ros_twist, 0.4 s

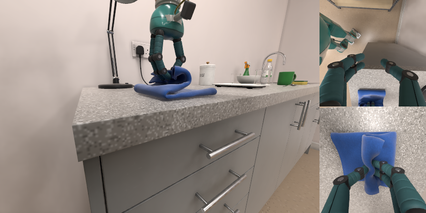R 505 79 965, 1 0 -100, -72 69 -1, 5, tips 0 -17 146, 12 5 147, -12 6 147. L 282 298 1036, 0 0 -100, 71 70 0, 36, tips 0 27 145, 12 -26 146, -12 -26 147. Camera 185 22 951, 95 23 -22, 24 -97 0

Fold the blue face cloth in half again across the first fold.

right_twist: {linear: {x: 0.006, y: -0.006, z: -0.005}, angular: {x: 0.00, y: 0.01, z: 0.00}}
right_gripper: {position: 0.000}
right_thumb: {thumb_x: 0.000, thumb_y: 0.000, thumb_z: 0.000}
right_index: {index_x: 0.000, index_y: 0.000, index_z: 0.000}
right_middle: {middle_x: 0.000, middle_y: 0.000, middle_z: 0.000}
left_twist: {linear: {x: 0.000, y: 0.000, z: 0.000}, angular: {x: 0.00, y: 0.00, z: 0.00}}
left_gripper: {position: 0.036}
left_thumb: {thumb_x: 0.000, thumb_y: 0.000, thumb_z: 0.000}
left_index: {index_x: 0.000, index_y: 0.000, index_z: 0.000}
left_middle: {middle_x: 0.000, middle_y: 0.000, middle_z: 0.000}
